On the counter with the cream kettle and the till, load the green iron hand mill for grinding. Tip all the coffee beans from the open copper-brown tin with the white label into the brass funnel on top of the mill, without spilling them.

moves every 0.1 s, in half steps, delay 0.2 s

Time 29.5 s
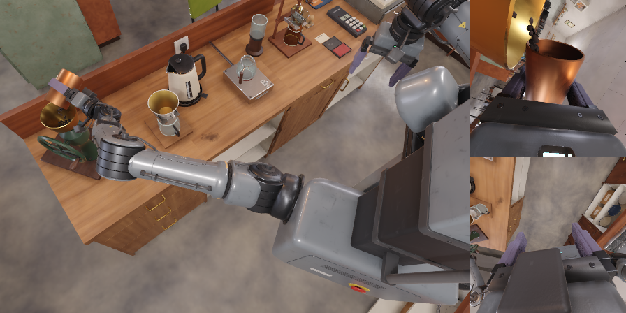C564 R598635376498600499594501466094e646598319 L363705410415495553488405472074e445651320

hold
hold
hold
hold
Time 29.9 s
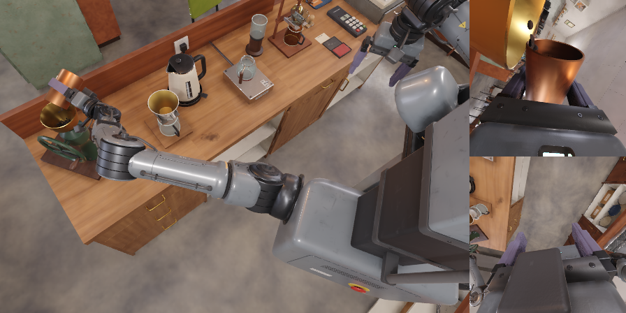C564 R598635376498600499594501466094e646598319 L363705410415495553488405472074e445651320

hold
hold
hold
hold
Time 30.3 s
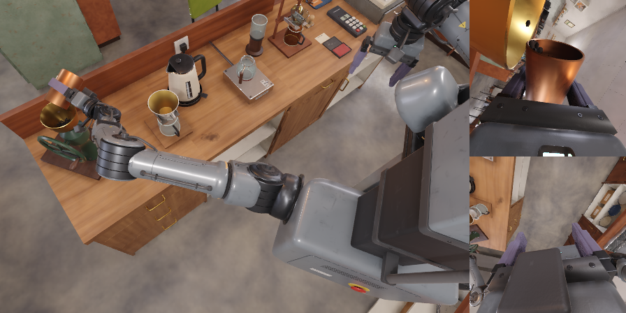C564 R598635376498600499594501466094e646598319 L363705410415495553488405472074e445651320

hold
hold
hold
hold
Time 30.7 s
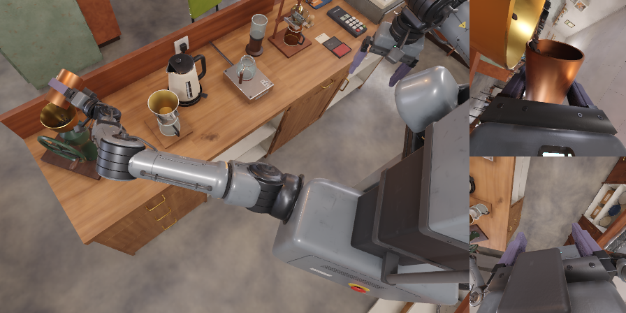C564 R598635376498600499594501466094e646598319 L363705410415495553488405472074e445651320

hold
hold
hold
hold
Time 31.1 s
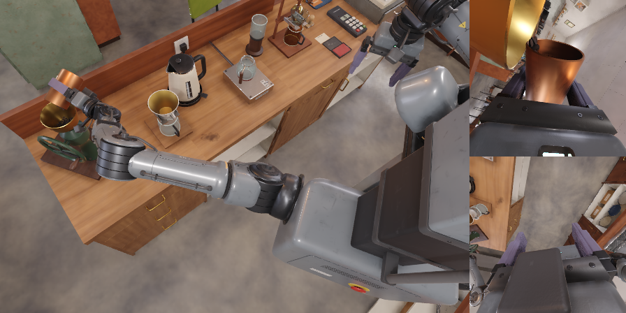C564 R598635376498600499594501466094e646598319 L363705410415495553488405472074e445651320

hold
hold
L499500498502500499500
L498500497504500499500
L498498497504500499500
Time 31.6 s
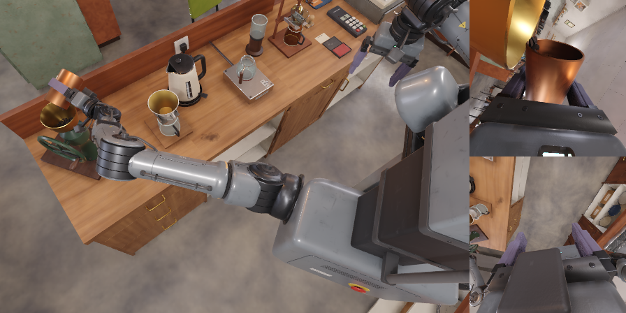C564 R598635376498600499594501466094e646598319 L363705410415495553488405472074e445651320

L499498498503500498500
L499498498503500498500
L498498497503500498500
L498498497504500499500
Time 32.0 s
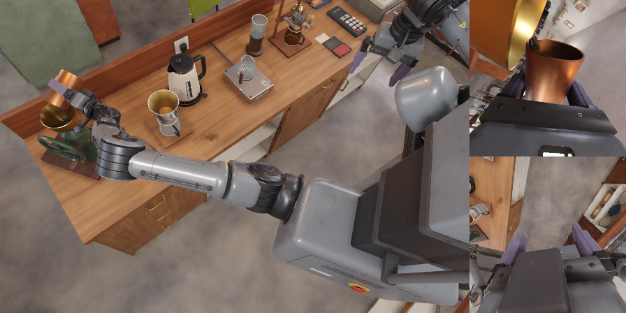C564 R598635376498600499594501466094e646598319 L362705410415495553487406469074e445651320

L498498497504500499500
L499498498503500498500
L499496498505500496500
L499498498506500498500
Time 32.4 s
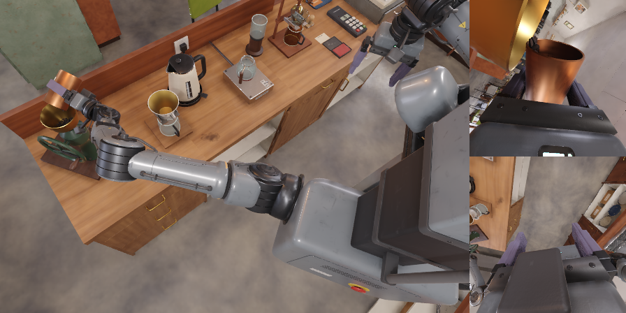C564 R598635376498600499594501466094e646598319 L362705409415494553485407466074e445651320

L499498498504500499500
L499498498503500498500
L498498497503500498500
L499498498504500499500
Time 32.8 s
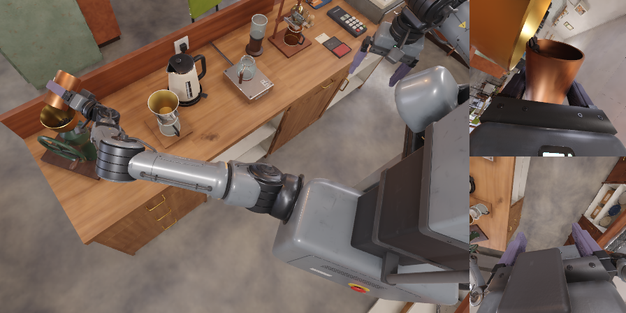C564 R598635376498600499594501466094e646598319 L362705409415494552484408463074e445652319

L499498498506500498500
hold
L498498497503500498500
L498498497503500498500
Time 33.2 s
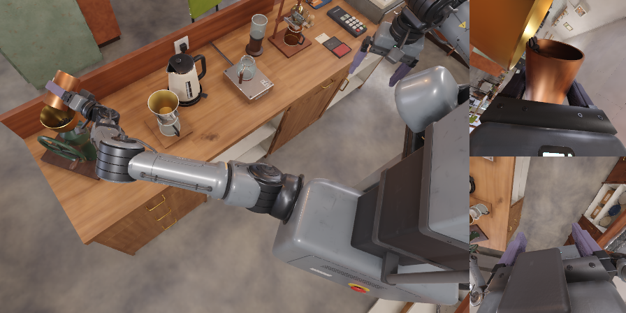C564 R598635376498600499594501466094e646598319 L362705409415494552482410460074e445652319

L498498497504500499500
L499498498504500499500
L499498498505500496500
L498498497505500496500
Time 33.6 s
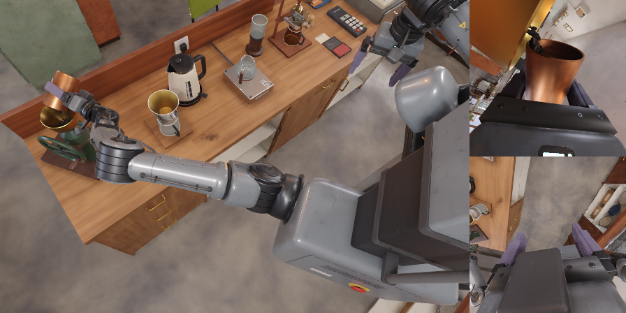C564 R598635376498600499594501466094e646598319 L361704408415493552481411458074e445652319

L498498497504500499500
L499498498504500499500
L499498498503500498500
L498496497505500496500
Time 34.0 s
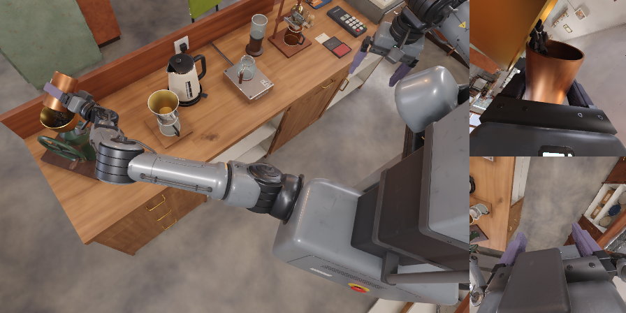C564 R598635376498600499594501466094e646598319 L361704407415493552480413454074e445652318

L498496497506500498500
L498498497506500498500
L496500495508500497500
L497498492509500496500
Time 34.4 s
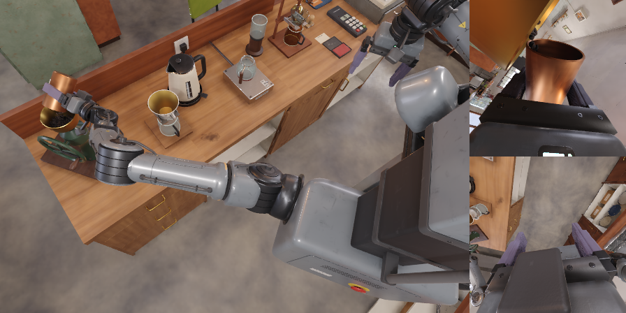C564 R598635376498600499594501466094e646598319 L361704407415493551478416451074e445652317

L498496494511500495500
L497496492511500495500
L495498494511500495500
L494498492513500493500
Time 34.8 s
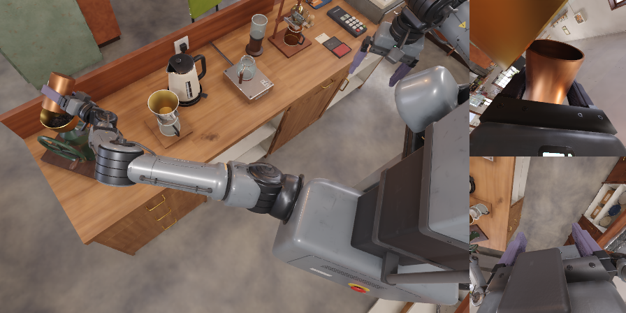C564 R598635376498600499594501466094e646598319 L360703405414492551475421445074e445652316

L496496491513500493500
L497496492511500495500
L497498492511500495500
L496498491512500496500
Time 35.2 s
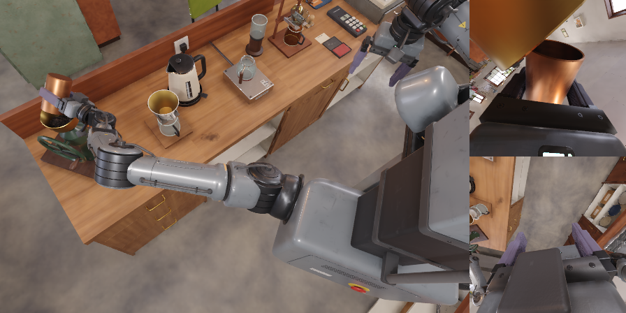C564 R598635376498600499594501466094e646598319 L359703404414492550472426439074e444652315

L494498492512500496500
L496498495509500496500
L498498497505500496500
L499500498503500498500
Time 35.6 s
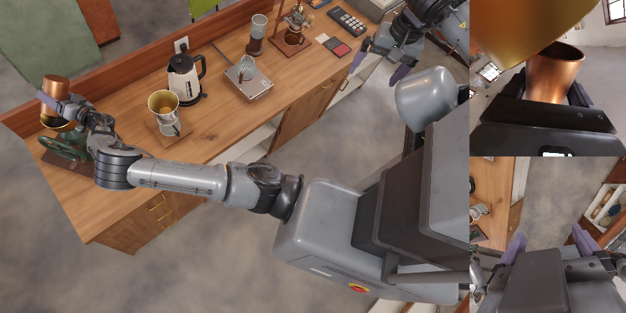C564 R598635376498600499594501466094e646598319 L358702402414490549469433432074e444653315

hold
L500498500
hold
hold
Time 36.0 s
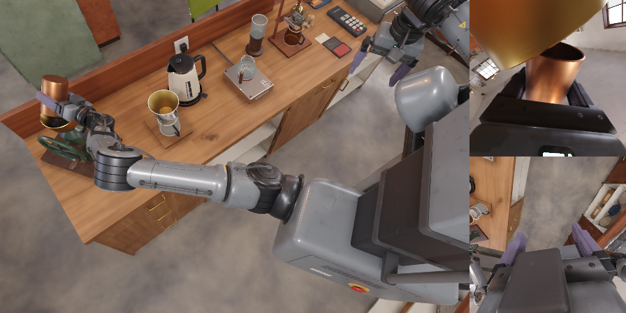C564 R598635376498600499594501466094e646598319 L358702402413490549468436430074e444653314

L500500500
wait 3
L500496500
L500492500
L500490500498500501500
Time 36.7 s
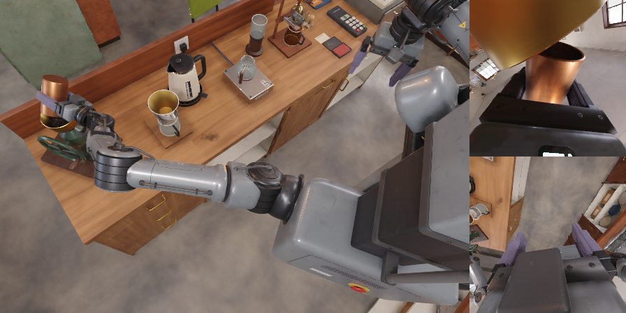C564 R598635376498600499594501466094e646598319 L358702401413490549468436431074e444653314

L501488502
L501486504497500502500
L501484504494500502500
L502484506494500502500
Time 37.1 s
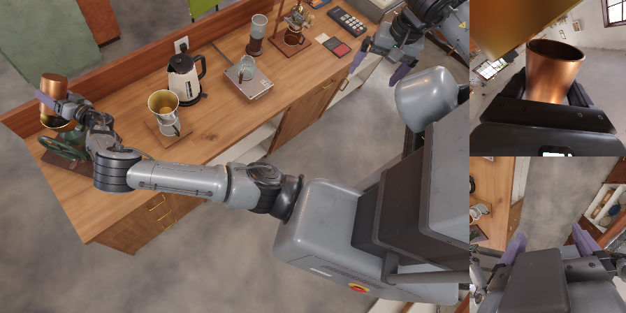C564 R598635376498600499594501466094e646598319 L358700402413490549468435431074e444652313

L502484506495500504500
L502488506494500505500
L504488505492500503500
L504490505492500503500
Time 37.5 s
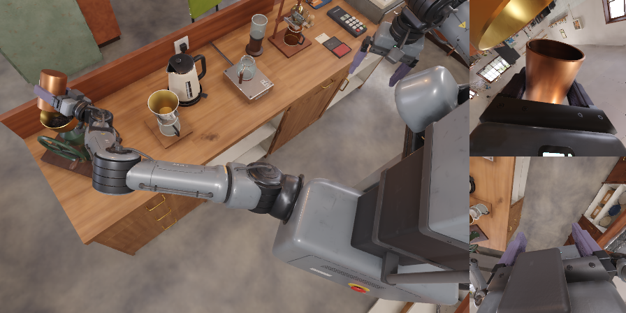C564 R598635376498600499594501466094e646598319 L359697403414491550470431434074e445651312

L502492503495500504500
hold
hold
hold
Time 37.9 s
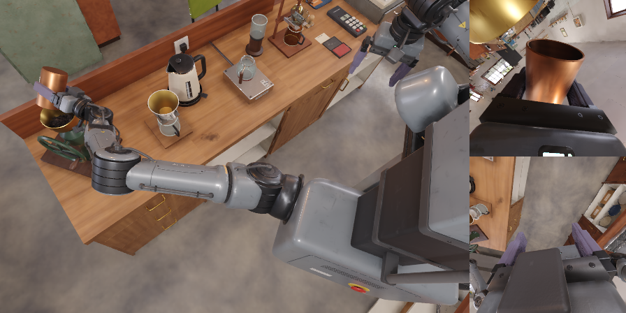C564 R598635376498600499594501466094e646598319 L359695404414491550472427438074e445649311

L498500504494500502500
L497500507487500507500
L499500508483500507500
L500500510480500510500
L501500512477500512500
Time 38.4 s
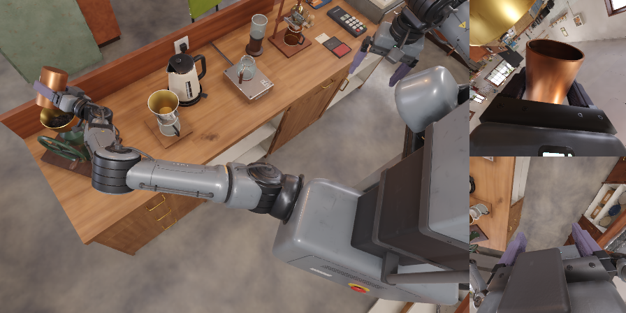C564 R598635376498600499594501466094e646598319 L359695404414491550473423441074e445649312

L502502513472500513500
L503500515472500513500
L506500515472500513500
L509502516473500514500
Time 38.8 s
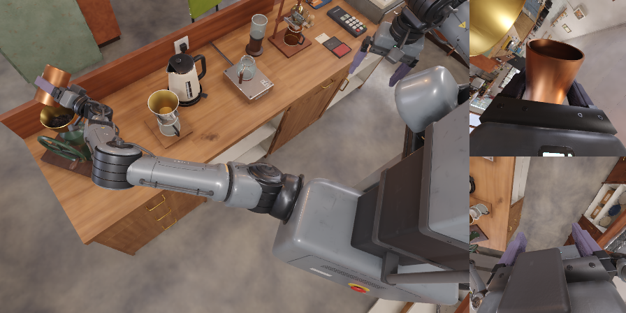C564 R598635376498600499594501466094e646598319 L359695407415493552480412456074e445647314

L509502516473500514500
L512502516472500513500
L513500518472500513500
L515500517472500513500
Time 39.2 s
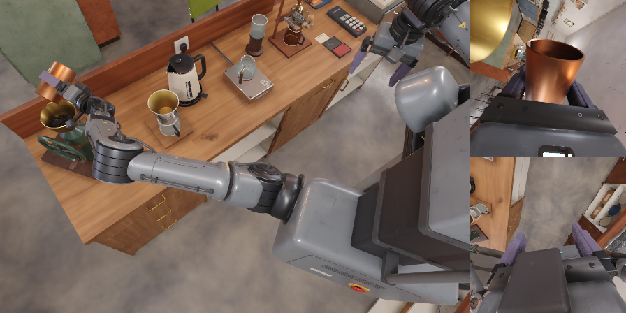C564 R598635376498600499594501466094e646598319 L361696410415495553491403476074e446646317

L515502517474500512500
L516500515475500513500
L519500516473502514500
L519502516473502514500
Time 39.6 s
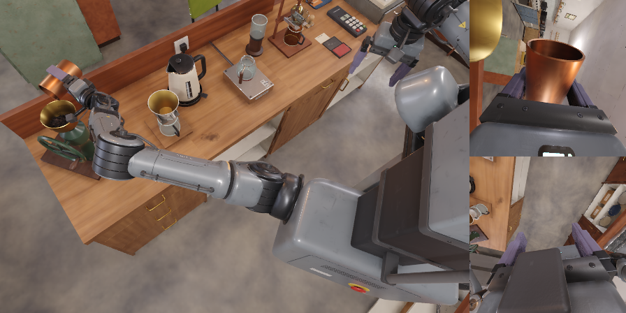C564 R598635376498600499594501466094e646598319 L364696413416498554500400498074e447644318

L520502518473502514500
L522502521473504514500
L524502520473506514500
L525504521475506516500
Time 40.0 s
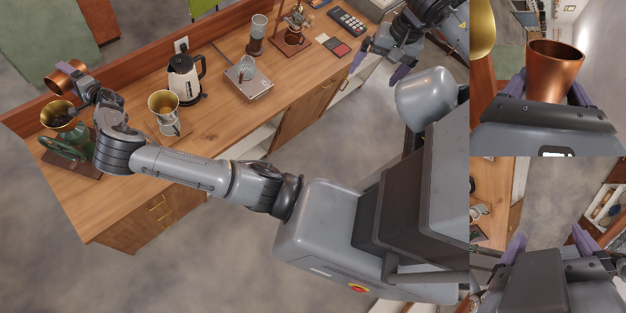C564 R598635376498600499594501466094e646598319 L368697417416500555512402518074e447642321

L528504525475506516500
L532504527475506516500
L533502525476506518500
L534502527477508516500
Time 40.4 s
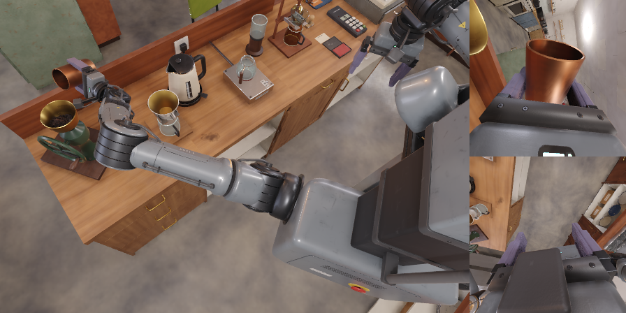C564 R598635376498600499594501466094e646598319 L374698422419502558524410537074e448640323

L539504531477508516500
L546504533477508519500
L552504531480510520500
L564506530481510521500
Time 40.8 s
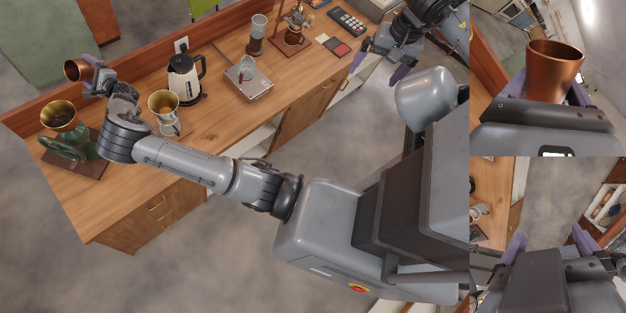C564 R598635376498600499594501466094e646598319 L384698429422503563540424552074e450639328

L574506531482512523500
L579506527485512521500
L578504523487512519500
L577506521488512521500
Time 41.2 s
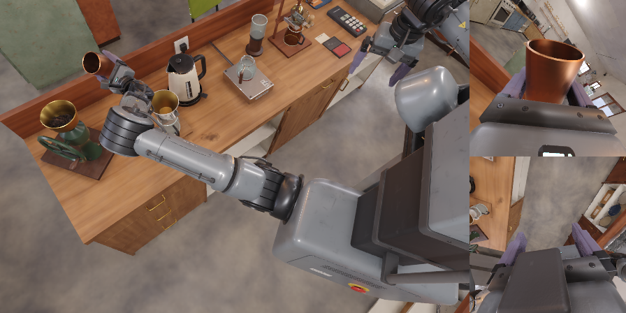C564 R598635376498600499594501466094e646598319 L396699435427500568554439558074e451638331

L576506519488512521500
L578504520490512520500
L580502521491512521500e511508536
L581504523492510523500e510514542
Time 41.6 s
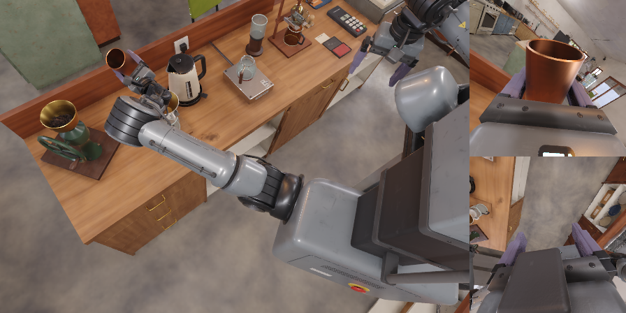C564 R598635376498600499594501466094e646598319 L414701439433496574567454558074e453637337

L580506521492510523500e520514552
L578508520494510522500e522516558
L576506517494510519500e527518557
L570504511496510518500
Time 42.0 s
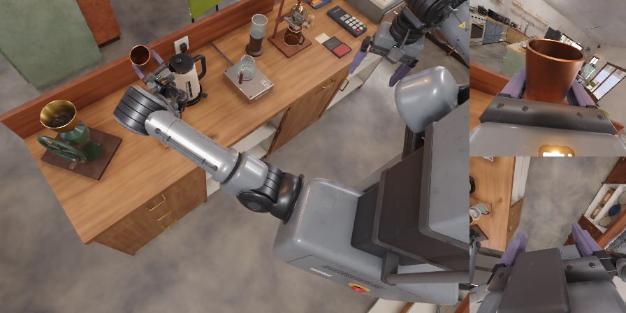C564 R598635376499600499594501466094e646598319 L432702444441491580578471555074e457640346

L565504512497510520500
L561508513497508517500e594494603
L555510512498506514500e626484609
L551508510498506511500e630488591
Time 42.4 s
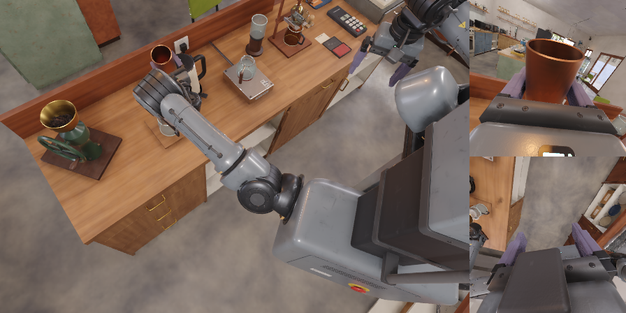C564 R598635376498600499594501466094e646598319 L448703446448486585585485550074e466642362

L550506508500506510500e608496568
L554506506499506513500e601500551
L556504506501506514500e578486530
L551502505501504512500e536466501
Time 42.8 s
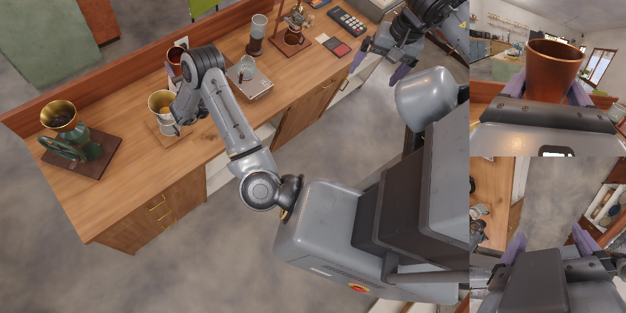C564 R598635376499600499594501466094e646598319 L460705448454483587589493545074e492640382

L540502504500504510500e501458484
L524500502e492470486
Le495488494
L500498500
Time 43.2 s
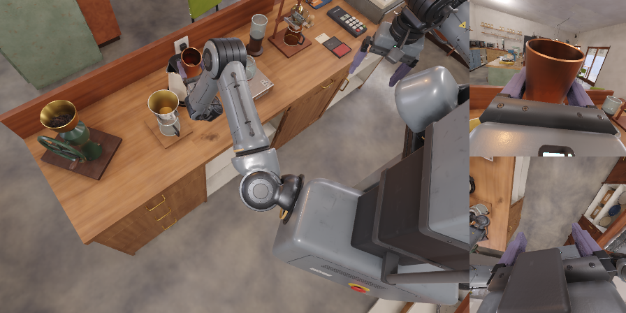C564 R598635376498600499594501466094e646598319 L471706449460478589591502541074e503635384

hold
hold
B498499493
B493497480
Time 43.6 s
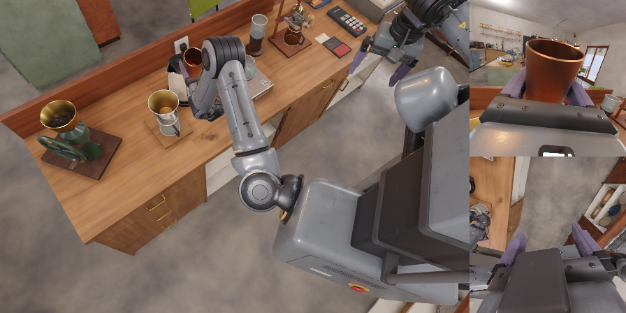C564 R598635376498600499594501466094e646598319 L472706449460479589591502541074e503633383

B487495464
B482493450
B478491440
B476490435
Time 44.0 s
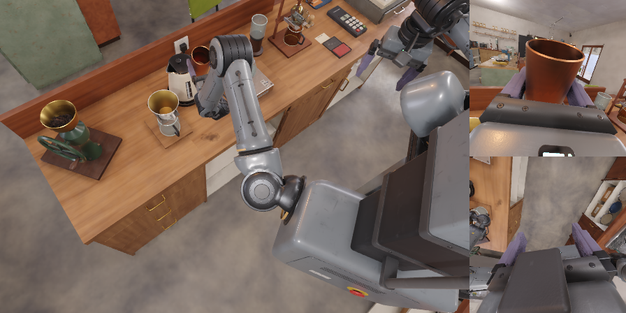C564 R604635372498600499592501460094e648598312 L483706453466479591593502536074e509633385

B475490433
B477491435
B480492443
B483493454
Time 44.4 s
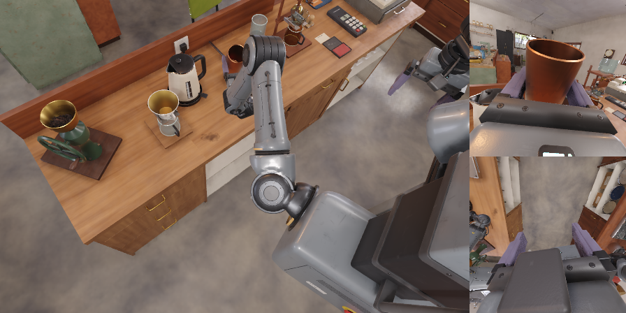C564 R622635355498600499582501443094e654598287 L519706458484479596599502517074e531633386

B488495467
B494498483
hold
hold
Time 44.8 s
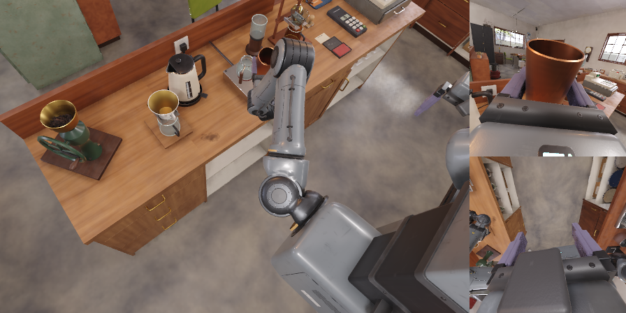C564 R633635339498600500572501431094e654598267 L547706456499479598600502502074e549633384

hold
hold
hold
hold
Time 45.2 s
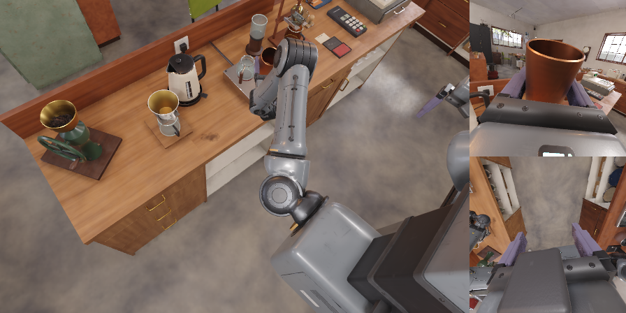C564 R633635339498600500572501431094e654598267 L547706457499479598600502501074e549633384

R500502500 L500502500
R500510500e500510500 L500510500e500510500
R500520500e500522500 L500518500e500520500
R500528500e500530500 L500528500e499528498
R500536500e500536500 L500536500e500536500
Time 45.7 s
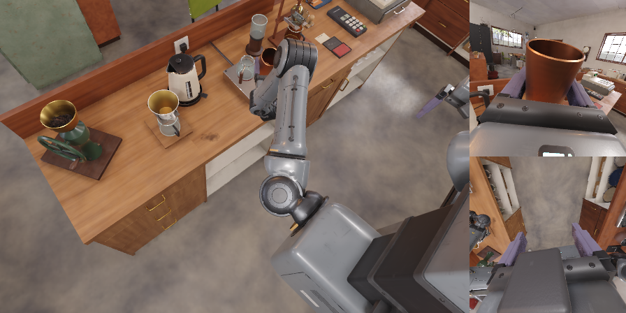C564 R633636339498600500572501431094e654598267 L547707457499479598600502501074e549634384

R500546500e498540501 L500544500e501544502
R500552500e501544504 L500550500e502550503
R500546500e500542503 L500546500e501546502
R500542500e501542502 L500542500e500542500
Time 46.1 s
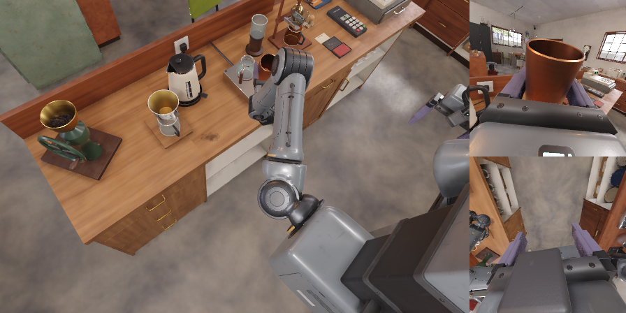C564 R633644339498600500572501431094e654606268 L547715457499479598600502501074e549642384

R500542500e500542500 L500540500e500540500
R500542500e500542500 L498540501e500542500
R500542500e500542500 L498540501e500542500
R500542500e500542500 L500542500e500542500
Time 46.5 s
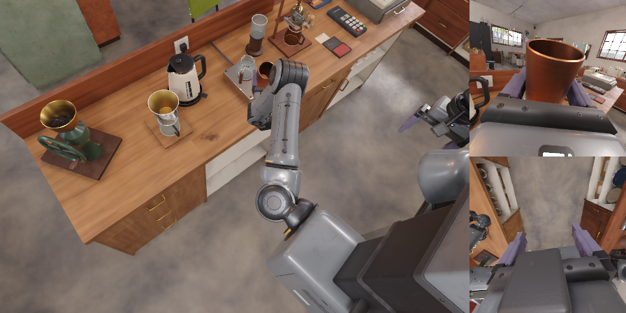C564 R633654339498600500572501431094e654616268 L547725457499479598600502501074e549653384

R500542500e500542500 L500544500e500542500
R500542500e501542502 L501542502e500542500
R498540501e500540500 L501538502e500540500
R500540500e500540500 L500540500e500540500
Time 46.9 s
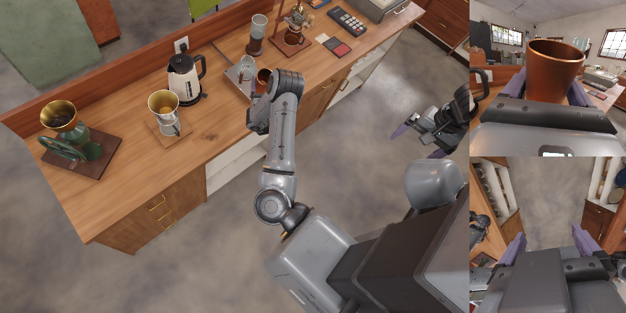C564 R633664339498600499572501431094e654625268 L547735457499479598600502501074e549662385

R500542500e500542500 L500542500e500540500
R500542500e500542500 L500542500e500542500
R500540500e500540500 L500540500e500540500
R500540500e499540498 L500538500e500538500
